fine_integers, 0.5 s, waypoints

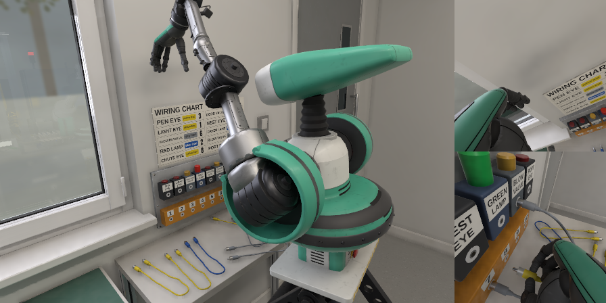R 500 -363 120, 47 3 -88, -15 -98 -12, 0, tips 18 38 105, 18 60 107, 6 45 63, -10 43 56, -22 42 51. L 515 -20 690, 3 0 -100, -100 0 -3, 96, tips 15 12 123, 21 -106 124, 4 -106 125, -13 -107 122, -28 -104 102. Base. Camera -227 649 666, 60 -75 -27, -79 -61 -5
50009,-36309,12040,-29646,2632,-7303,0,1777,3778,10537,1826,6015,10714,645,4464,6259,-989,4263,5624,-2176,4173,5106,51470,-1991,69013,-22031,22096,-381,9600,1504,1197,12309,2111,-10564,12424,395,-10618,12530,-1256,-10691,12154,-2815,-10438,10221,0,0,0

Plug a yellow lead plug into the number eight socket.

49840,-39001,9374,-29537,2598,-7656,0,2012,5270,9648,2111,4646,9968,645,4466,6250,-998,4280,5593,-2141,4174,5108,51460,-1982,69017,-22029,22092,-380,9600,1503,1197,12309,2112,-10564,12424,395,-10618,12530,-1257,-10691,12154,-2816,-10438,10222,7,3,2
